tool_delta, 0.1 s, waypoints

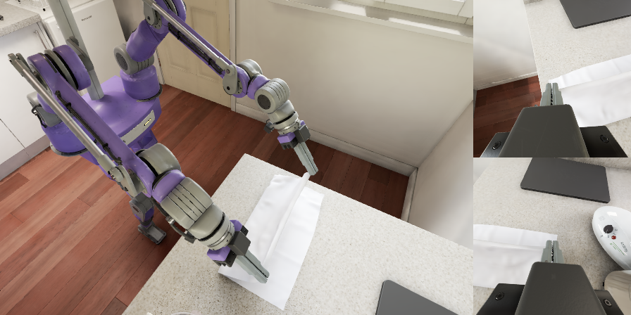R 54 598 193, 60 75 -29, -43 0 -90, 1. L 213 600 481, 51 74 -43, -65 0 -76, 1. Camera 1594, 0 75 66, 100 0 0

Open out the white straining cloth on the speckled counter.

R502502551500499499499 L499494547500498499499
